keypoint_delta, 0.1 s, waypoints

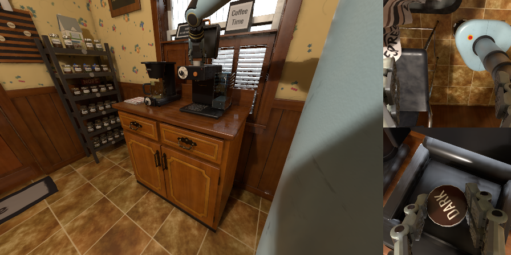R 32 -12 785, 7 71 70, 99 0 -11, 45. L -335 -3 -276, 0 100 0, 52 0 86, 104. Camera 269, 0 44 90, 100 0 0

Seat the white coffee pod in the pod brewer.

R500501500506500499496500500 L500500500
